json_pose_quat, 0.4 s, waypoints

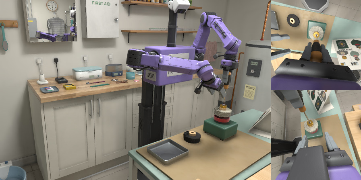R 485 -53 308, 2 71 -71, 100 -2 0, 60. L 455 69 358, 0 1 -100, 3 100 1, 31. Base. Camera 1137 -1088 657, -77 56 -29, 58 81 2
{"right": {"position": [0.485, -0.053, 0.308], "rotation": [0.266, -0.661, -0.646, -0.274], "gripper": 0.060}, "left": {"position": [0.455, 0.069, 0.358], "rotation": [0.000, -0.013, -1.000, -0.004], "gripper": 0.031}, "base": [0.000, 0.000, 0.000]}

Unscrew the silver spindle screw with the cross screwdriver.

{"right": {"position": [0.486, -0.053, 0.307]}, "left": {"position": [0.454, 0.072, 0.361], "rotation": [-0.003, -0.013, -1.000, 0.007], "gripper": 0.021}}
